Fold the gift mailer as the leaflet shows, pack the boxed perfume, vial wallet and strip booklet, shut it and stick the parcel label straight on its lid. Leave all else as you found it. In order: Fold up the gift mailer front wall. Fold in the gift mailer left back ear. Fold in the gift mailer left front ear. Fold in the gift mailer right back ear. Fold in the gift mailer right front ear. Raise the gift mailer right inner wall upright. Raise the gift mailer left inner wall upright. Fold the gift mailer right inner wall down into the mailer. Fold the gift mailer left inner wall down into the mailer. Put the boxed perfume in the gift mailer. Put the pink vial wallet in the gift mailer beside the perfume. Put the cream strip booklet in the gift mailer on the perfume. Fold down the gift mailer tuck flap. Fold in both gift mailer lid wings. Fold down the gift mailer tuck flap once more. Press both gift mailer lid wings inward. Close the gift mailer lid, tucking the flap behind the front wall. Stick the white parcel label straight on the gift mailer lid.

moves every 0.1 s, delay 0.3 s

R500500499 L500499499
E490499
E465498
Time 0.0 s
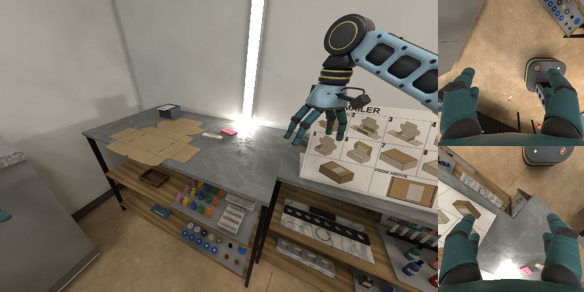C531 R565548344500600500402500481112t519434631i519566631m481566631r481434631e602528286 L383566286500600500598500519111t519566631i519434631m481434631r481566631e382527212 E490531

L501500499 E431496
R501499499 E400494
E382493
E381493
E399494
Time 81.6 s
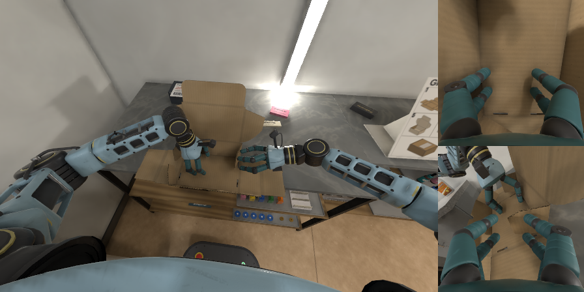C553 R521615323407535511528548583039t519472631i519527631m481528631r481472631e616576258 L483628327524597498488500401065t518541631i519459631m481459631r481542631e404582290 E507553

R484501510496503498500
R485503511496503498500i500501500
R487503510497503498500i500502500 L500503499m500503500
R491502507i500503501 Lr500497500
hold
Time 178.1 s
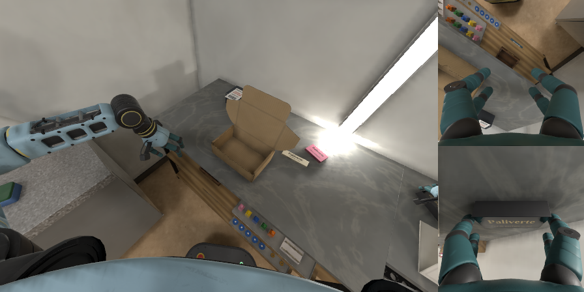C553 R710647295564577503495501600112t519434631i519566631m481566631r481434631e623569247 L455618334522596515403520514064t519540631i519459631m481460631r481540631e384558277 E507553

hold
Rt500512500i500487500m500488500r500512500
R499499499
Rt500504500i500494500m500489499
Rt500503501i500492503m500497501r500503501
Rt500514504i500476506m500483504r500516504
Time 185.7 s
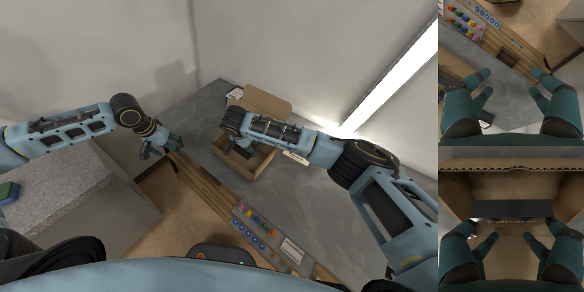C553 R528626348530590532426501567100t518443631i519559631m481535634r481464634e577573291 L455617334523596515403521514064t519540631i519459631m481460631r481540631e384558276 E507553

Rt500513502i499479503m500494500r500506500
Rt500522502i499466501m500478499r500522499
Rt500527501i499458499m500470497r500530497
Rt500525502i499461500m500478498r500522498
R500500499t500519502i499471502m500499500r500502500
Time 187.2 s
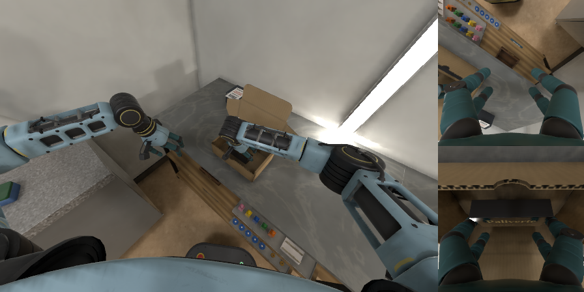C553 R527640351530590532426501567100t518443631i519558631m481541633r481458634e573577290 L455617334523596515403521514064t519540631i519459631m481460631r481540631e384558276 E507553

R498507497t500513502i499480503m500511501r500488501
Rt500510502i499485503m500517501r500482501
Rt500507502i499488502m500517500r500482500
Rt501506502i499491502m500515499r500485499
Rt501507502i499489502m500508499r500492499
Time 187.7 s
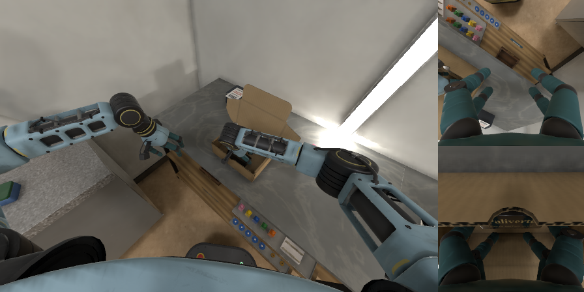C553 R526644350529590533425500567100t518443631i519559631m481535634r481464634e572579290 L455617334523596515403521514064t519540631i519459631m481460631r481540631e385558277 E507553

Rt500513502i499481503m500496500r500505500
Ri499481503m500490501r500510501
Rt500504500i500494501m500497500r500503500
R501496499t500498500i500501500m500505500r500495500
R501480498t500496500i500503500m500509500r500491500
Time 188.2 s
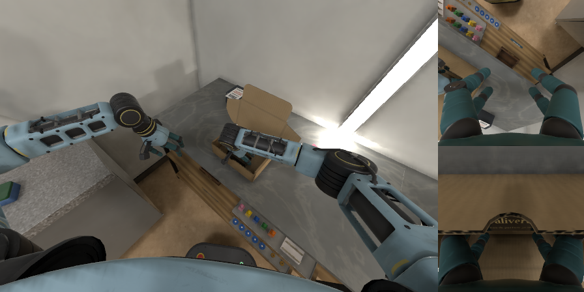C553 R526645350530590532426501567100t519443631i519559630m481541634r481458634e572580290 L455617334523596515403521514064t519540631i519459631m481460631r481540631e385558276 E507553

R502461495t500494500i500505500m500510500r500490500
R507449488500501501500t500493500i500507500m500517499r500485499
R513446482499501501500t500495500i500505500m500516498r500485498e526479501
R525454474498503502500i500502501m500513498r500488498
R535464467496504503500m500507498r500493498
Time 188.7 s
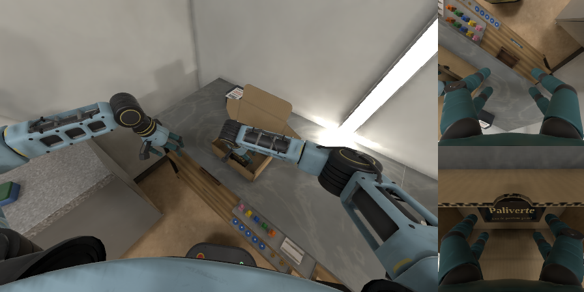C553 R527634348529590532426500567112t519435631i519566630m481555633r481444634e575577290 L455617334523596515403521514064t519540631i519459631m481460631r481540631e385558276 E507553

R542476462495505505500i500499501m500504499r500496499
R546484459495506505500
R548490458495506505500
R550494459494506505500
R553497460494506505500
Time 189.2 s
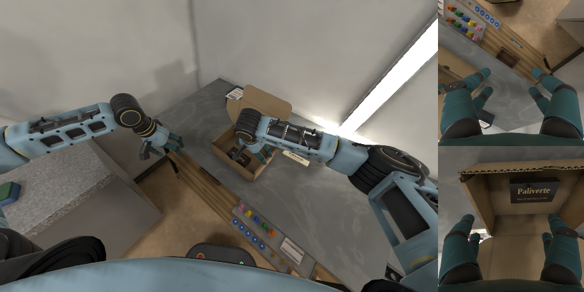C553 R539623337526592528429499570112t519433631i519567631m481565631r481435632e592573285 L455617334523596515403521514064t519540631i519459631m481460631r481540631e384558276 E507553

R556498463494506506500
R559500466494507506500
R561501468494507506500e544483449
R562503472494507506500
R563504476494506506500
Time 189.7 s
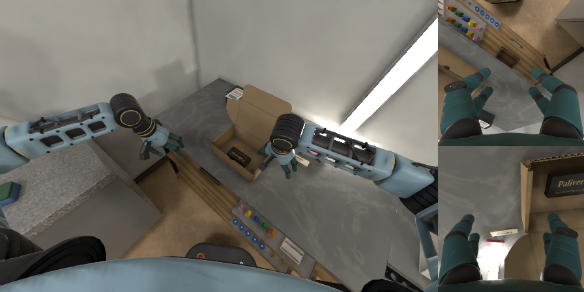C553 R561622322520596519435498576112t519433631i519566631m481566631r481434632e611571270 L455617334523596515403521514064t519540631i519459631m481460631r481540631e384558276 E507553

R563506485494506506500
R563507494495506506500
R561510507495506505500
R559511520496506505500
R553513532496505504500
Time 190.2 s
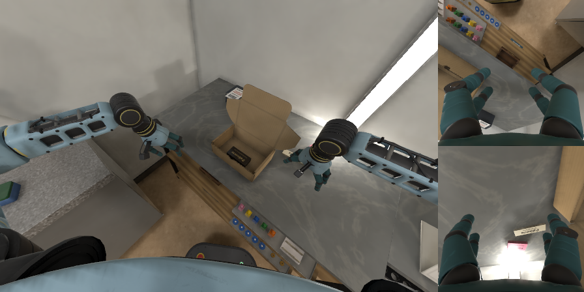C553 R584624316513599511441499581112t519433631i519566631m481566631r481434632e624564251 L455617334523596515403521514064t519540631i519459631m481460631r481540631e384558277 E507553

R547514540497504504500
R541514547497504503500
R538513550498503503500
R535512552499503502500e476509544
R533513553499502501500
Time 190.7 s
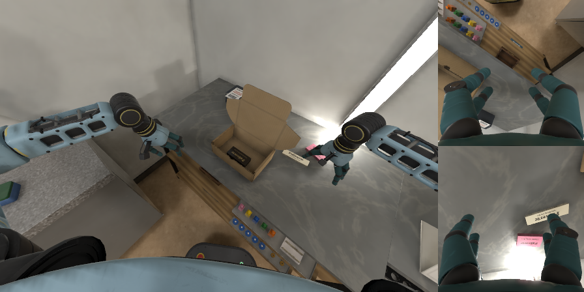C553 R602629327507600505446500584112t519433631i519566631m481566631r481434632e623565253 L455617334523596515403521514064t519540631i519459631m481460631r481540631e384558277 E507553

R531515554500502501500
R528517551
R519513537
hold
R503502508501500498500
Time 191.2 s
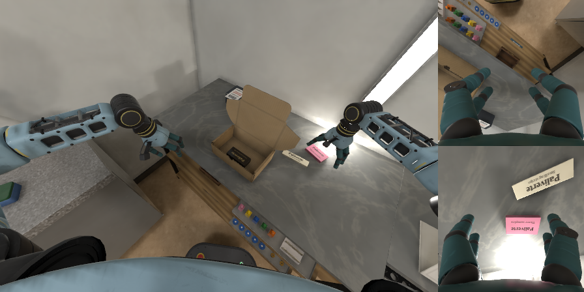C553 R616636349503600502449500586112t519433631i519566631m481566631r481434632e611569271 L455617334522596515403520514064t519540631i519459631m481460631r481540631e384558276 E507553

hold
hold
hold
hold
hold
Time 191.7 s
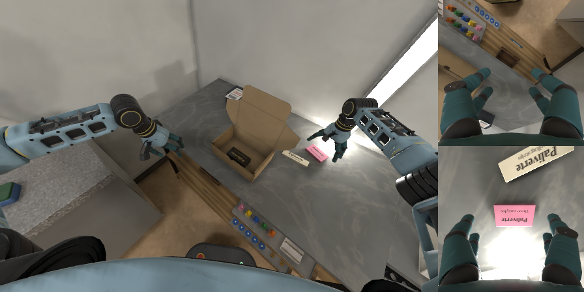C553 R618637353504600502449500586112t519433631i519566631m481566631r481434632e605569277 L455617334523596515403521514064t519540631i519459631m481460631r481540631e384558276 E507553

hold
R499499498
hold
hold
R499499498
hold
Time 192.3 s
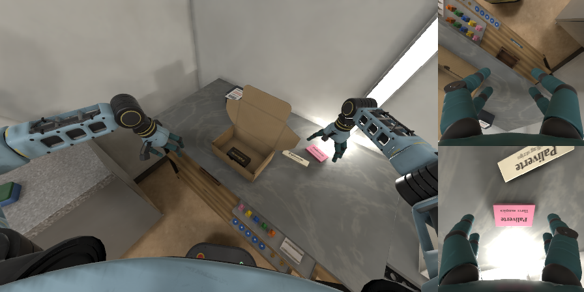C553 R618637353505600502449500586112t519433631i519566631m481566631r481434632e606569276 L455617334523596515403521514064t519540631i519459631m481460631r481540631e384558276 E507553

hold
hold
R499508500t500505501i500496500m500496500r500504500
R498516501501500499500t500506502i500491502m500492502r500508502
R497523502t500504500i500496500m500497500r500503499
R497525501t500506501i500491502m500491502r500508502
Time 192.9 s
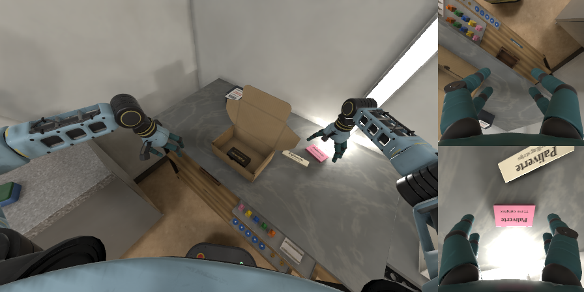C553 R617638353504600502449500586112t519436631i519564631m481564631r481436632e606569276 L455617334523596515403521514064t519540631i519459631m481460631r481540631e384558276 E507553

R498527500501500499500t500499499i500502499m500502499r500498499
R499525499i500502499m500502499r500498499
R500519499t500497499
hold
hold
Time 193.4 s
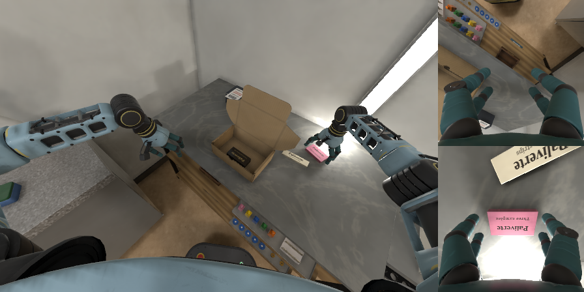C553 R617647354505600503449500586105t519439631i519560632m481560632r481440632e601573278 L455617334523596515403521514064t519540631i519459631m481460631r481540631e384558276 E507553

hold
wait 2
Rt500512500i500489500m500489500r500511500
hold
Rt500511500i500489500m500489500r500511500
Ri500492500m500491500r500509500
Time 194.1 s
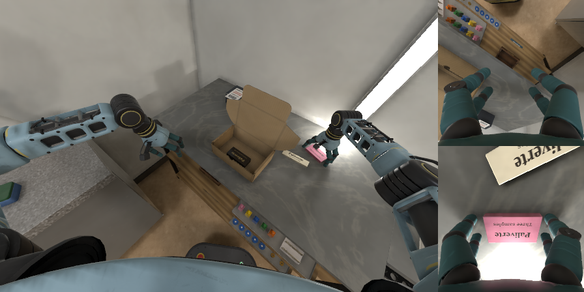C553 R617650354506600503449500586107t519438631i519561631m481562631r481438631e600574279 L455617334523596515403521514064t519540631i519459631m481460631r481540631e384558276 E507553

Rt500501500i500501500m500501500r500499500
Rt500510501i500486501m500487501r500513501
Rt500520500i500471499m500471499r500529499
Rt500528498i500458495m500459495r500541495
Rm500460495r500539495
Rt500525499i500461496r500537496
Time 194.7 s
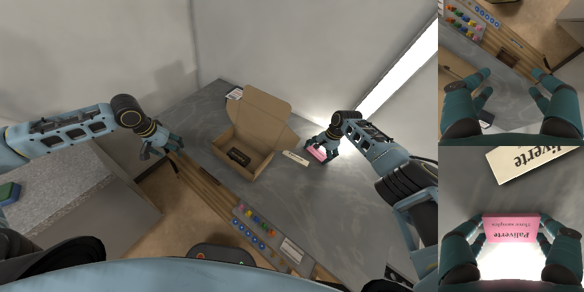C553 R617650354506600503449500586082t519452631i519550631m481550632r481451632e600574279 L455617334523596515403521514064t519540631i519459631m481460631r481540631e384558276 E507553

Rt500522499i500464497m500464497r500533497
Rt500520500i500467498m500467498r500531498
Rt500519500i500468498m500469498r500529498
Ri500469498m500470498r500528498
Rt500518499r500527498
R498489497t500518500
R496473494i500470499
R492461485500499500500
R487458473500498499500e539484467
R481463461500496499500
R477471453500496499500
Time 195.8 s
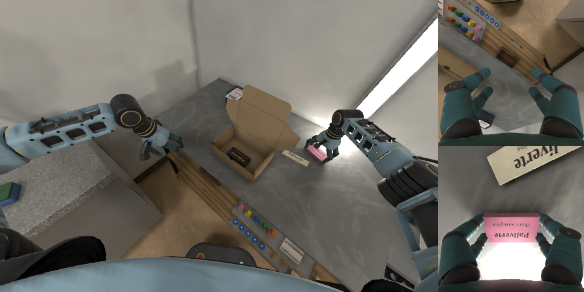C553 R616644353506600504449500586082t519452631i519550631m481550631r481452632e605573276 L455617334523596515403521514064t519540631i519459631m481460631r481540631e384558276 E507553

R472477449500495500500
R468481448500495500500
R464482451500495500500
R462482453500495499500
R459482455500494499500
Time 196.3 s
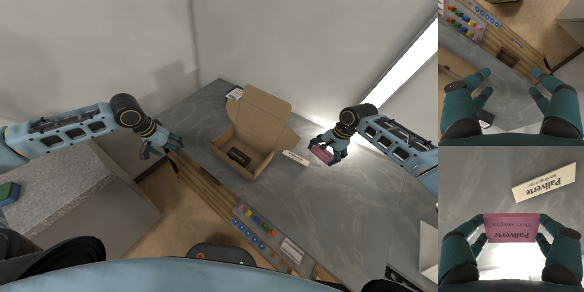C553 R609633339508600506445500584082t519452631i519550631m481550631r481452632e619567259 L455617334523596515403521514064t519540631i519459631m481460631r481540631e384558276 E507553

R456483457500494499500
R451485462500494499500
R448487469500493499500
R444488481500493499500
R443490494500492499500e487507528
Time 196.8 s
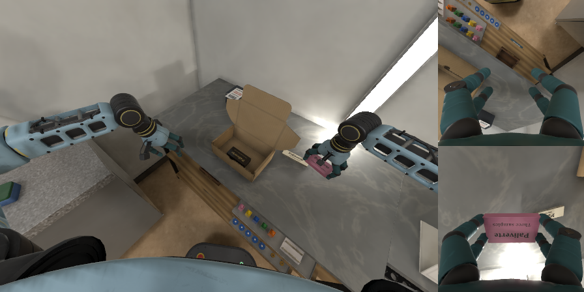C553 R594626322510599508439500579082t519452631i519550631m481550631r481452632e624564250 L455617334523596515403521514064t519540631i519459631m481460631r481540631e384558277 E507553

R442492508501492499500
R445494519501493499500
R448497528501493499500
R452498533501494499500
R454498536502495499500
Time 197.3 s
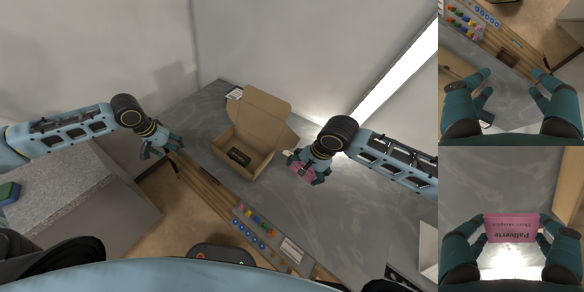C553 R573623318511599510432500573082t519452631i519550631m481550631r481452632e619567260 L455617334523596515403520514064t519540631i519459631m481460631r481540631e384558277 E507553

R454498540502496499500
R454500542502496499500
R455501544
R457503544
R458504545
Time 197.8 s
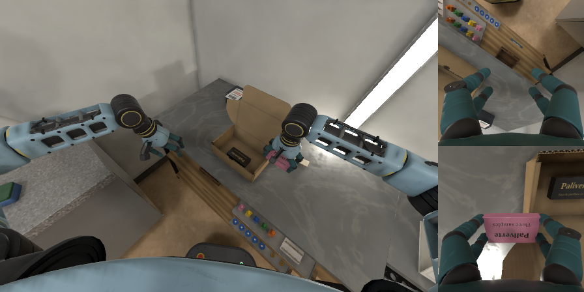C553 R553623333512599511427501568082t519452631i519550631m481550631r481452632e604571277 L455618334522596515403520514064t519540631i519459631m481460631r481540631e384558276 E507553

R462510543e448497529
R466521540
R475523531
R485518519
hold
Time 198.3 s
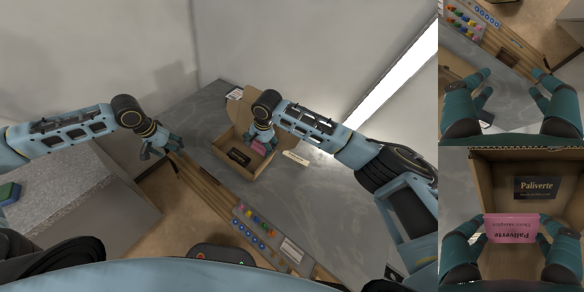C553 R538625348512599511426502567082t519452631i519550631m481550631r481452632e584571289 L455618334523596515403520514064t519540631i519459631m481460631r481540631e384558276 E507553

hold
hold
hold
hold
hold
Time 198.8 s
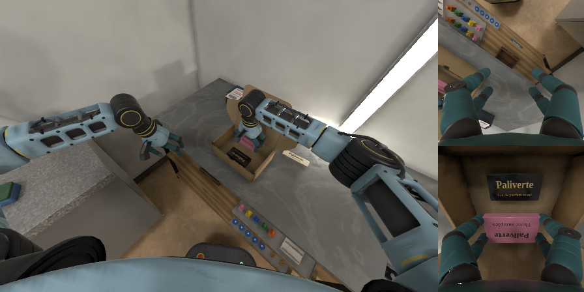C553 R533630355512598512426501567082t519452631i519550631m481550631r481452632e578572291 L455617334523596515403521514064t519540631i519459631m481460631r481540631e384558276 E507553

hold
R502500499
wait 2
R501511501t500517500i500471499m500471499r500526499
R500523502
R499533503
R499536503
R500538503
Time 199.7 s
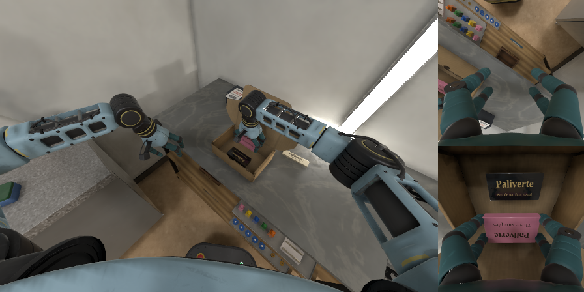C553 R533632355512598513426501567082t519452631i519550631m481550632r481452632e577573291 L455617334523596515403521514064t519540631i519459631m481460631r481540631e384558276 E507553

R501537502
R502527500
R502516499
hold
hold
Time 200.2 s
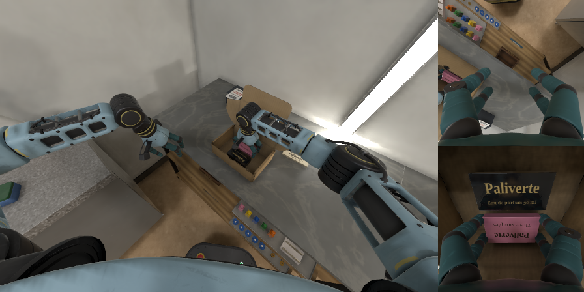C553 R533646357512599512426501567082t519452631i519550631m481550632r481452632e572578290 L455617334523596515403521514064t519540631i519459631m481460631r481540631e384558276 E507553

hold
hold
R500498499t500513500i500478500m500478500r500520500
R500495499t500504501i500492501m500493501r500507501
R499479498500499500500t500499500i500501500m500501500r500499500
R499462496500497500500t500497500i500503500m500503500r500497500
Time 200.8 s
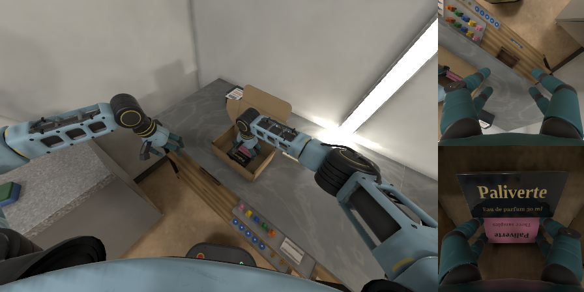C553 R533649357512598513426501567082t519452631i519550631m481550632r481452632e572579290 L455617334523596515403521514064t519540631i519459631m481460631r481540631e384558276 E507553

R500448491499495500500t500496500i500505500m500505500r500495500e519480504
R502443485499492500500t500491500i500508500m500508500r500491500
R509449475498488500500i500506500
R515458467498486500500t500496500i500503500m500503500r500496500
R515472471498488500500r500499500
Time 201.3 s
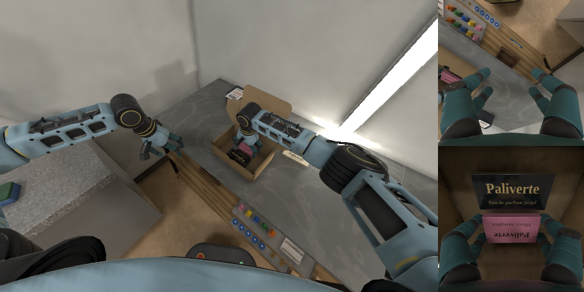C553 R533638356512598513424500564090t519448631i519554631m481554632r481447632e577574291 L455617334523596515403521514064t519540631i519459631m481460631r481540631e384558276 E507553

Ri500499500r500501499
R506493491
hold
hold
hold
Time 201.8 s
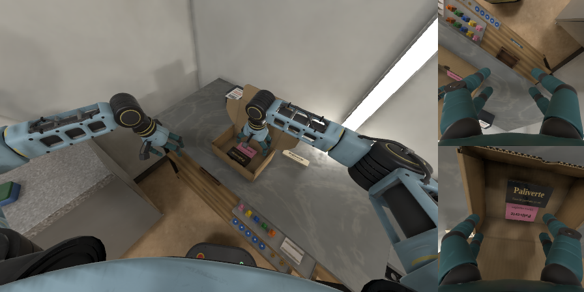C553 R536624347510599513415501553100t519442631i519558631m481559631r481442631e588571288 L455617334523596515403521514064t519540631i519459631m481460631r481540631e384558276 E507553

R512496483499493500500t500506500i500495500m500495500r500506500
R523493468498487500500t500512500i500489500m500489500r500513500
R535492456498482500500t500512500i500489500m500489500
R542493451497479500500t500511500i500489500m500490500r500512500
R546495451497477499500t500512500i500489500m500490500r500512500
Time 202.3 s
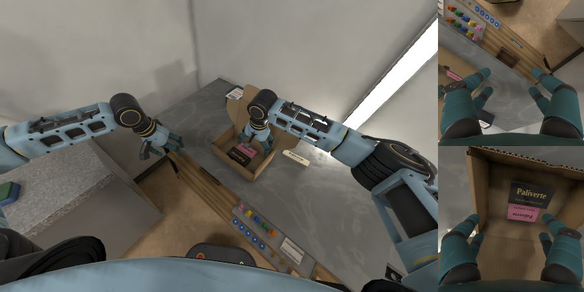C553 R539623343509599513412502548090t519447631i519554632m481555632r481447631e593570286 L455617334523596515403521514064t519540631i519459631m481460631r481540631e385558276 E507553

R547497454496476499500t500512500i500489500m500489500r500512500
R548499459496476499500t500505500i500489500m500489500r500505500e543487456
R548501463496475499500t500505500i500496500m500491500r500505500
R549502468496475499500i500496500m500496500r500503500
R549504472496475499500t500501500r500502500
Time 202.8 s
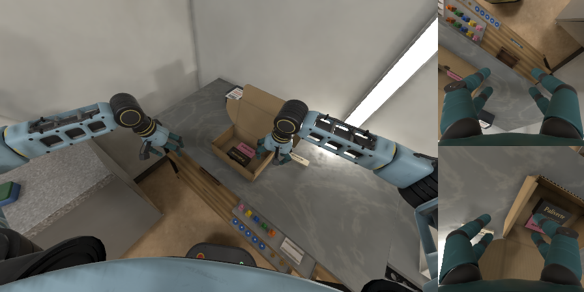C553 R554621328506599513403503523059t519464631i519539632m481541632r481463631e611568271 L455617334523596515403521514064t519540631i519459631m481460631r481540631e384558276 E507553

R548505479496475500500t500505499i500492499m500493499r500508499
R547506485496475500500t500501500i500499500m500499500r500501500
R544506492496475499500i500499500m500499500
R541506499497475499500t500498500m500501500
R537506506497476499500
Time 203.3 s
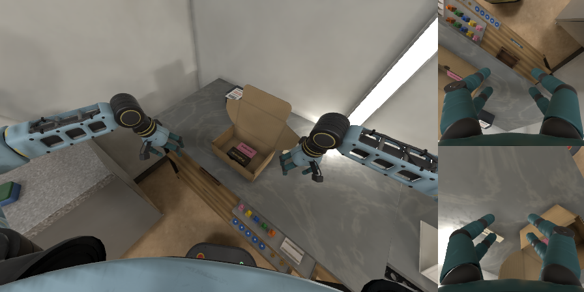C553 R574623317503600509401504487047t519469631i519532631m481532631r481469631e623563254 L455617334523596515403521514064t519540631i519459631m481460631r481540631e384558277 E507553

R535507514497476499500
R532509521497476499500
R530510528497475499500
R527511533498475499500
R524512537498475500500
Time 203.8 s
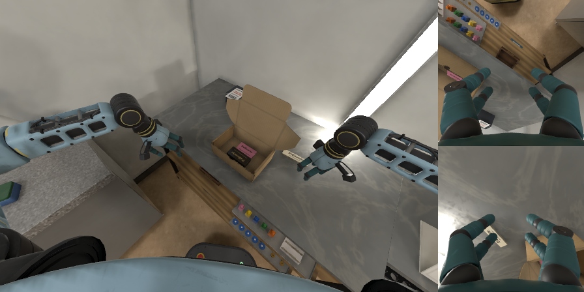C553 R587626319501600505409503458050t519467631i519533631m481533631r481467631e625562250 L455617334523596515403521514064t519540631i519459631m481460631r481540631e384558277 E507553

R518514541498475499500
R510517545498476499500e476509542
R495520548499480499500
R484521547499484499500
R482516534
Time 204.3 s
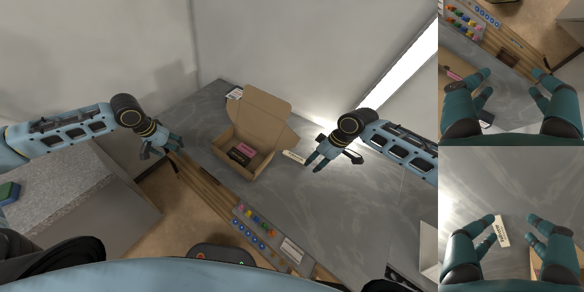C553 R597631332499600501428501431050t519467631i519533631m481533631r481467631e619565261 L455617334523596515403520514064t519540631i519459631m481460631r481540631e384558277 E507553

R487509519
hold
R497500502
hold
hold
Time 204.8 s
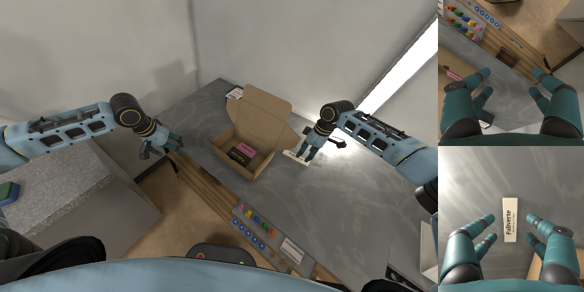C553 R593637346500600499441499419050t519467631i519533631m481533631r481467631e610568273 L455617333523596515403521514064t519540631i519459631m481460631r481540631e384558276 E507553

R498508502
R497516503
R495523504500501500500
R495526504
R495526503
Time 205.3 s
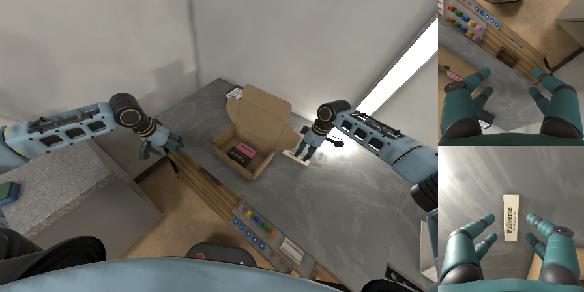C553 R592639347500600500441500419050t519467631i519533631m481533631r481467631e609568274 L455617334523596515403521514064t519540631i519459631m481460631r481540631e384558276 E507553

R497525502501501500500
R498518501
hold
hold
hold
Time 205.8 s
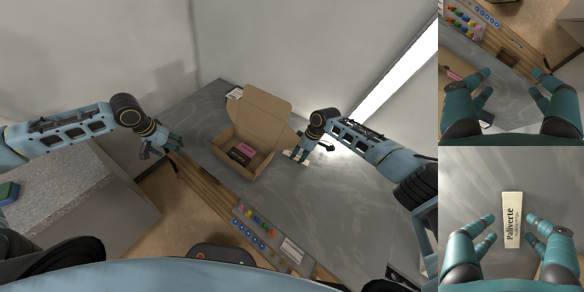C553 R591648349500600499440500420050t519467631i519533631m481533631r481467631e605573276 L455617334523596515403521514064t519540631i519459631m481460631r481540631e384558276 E507553

hold
hold
Rt500512500i500488500m500488500r500512500
hold
Rt500512500i500487500m500488500r500512500
Rt500503500i500494499m500495499r500505499
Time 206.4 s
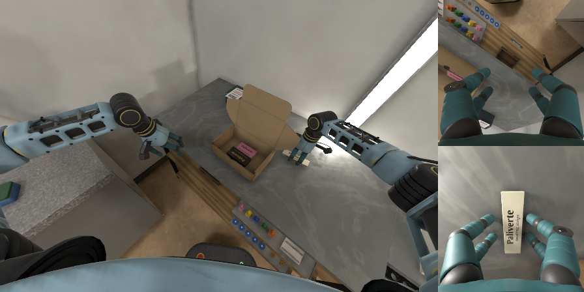C553 R591650349500600500440500420046t519469631i519531632m481531631r481469631e604573276 L455617334523596515403521514064t519540631i519459631m481460631r481540631e384558276 E507553

Rt500510497i500484494m500484495r500515495
Rt500518493i500471487m500472488r500527488
Rt500522490i500467483m500468484r500532484
Ri500469484r500531485
Rt500520492
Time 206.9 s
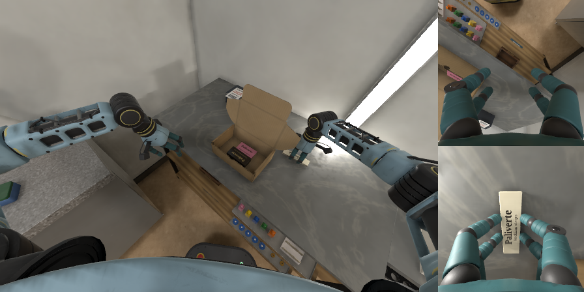C553 R591650349500600500440500420026t519479631i519521631m481521631r481479631e604573276 L455617334523596515403521514064t519540631i519459631m481460631r481540631e384558276 E507553

Rt500520492i500467484m500468484r500531485
Ri500467483
hold
hold
hold
hold
R499499498
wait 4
R500495499
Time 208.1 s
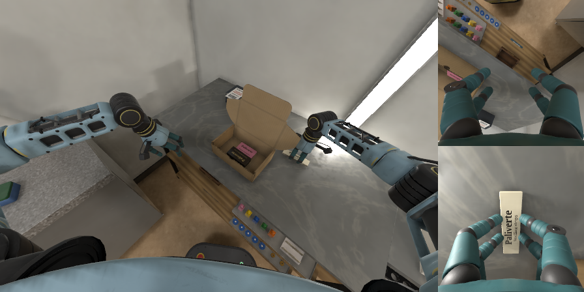C553 R590650349500600500440500420025t519480630i519521631m481521631r481479630e604573276 L455617334523596515403521514064t519540631i519459631m481460631r481540631e384558276 E507553

R501490499
R504483496
R506479494
R506482494
hold
hold
